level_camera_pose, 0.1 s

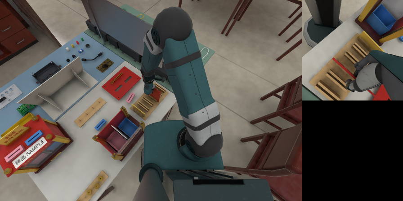R 18 787 438, 38 80 47, -50 60 -63, 0, tips 14 41 122, 19 37 68, 5 40 63. Base. Head 0 66. Camera 1717, 0 91 41, 100 0 0
R504697360538580547450560437000t500500500i500500500m500500500 B500500500 E500500

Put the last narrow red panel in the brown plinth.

R504691359538580547450560438000t498514495i500498499m500497500
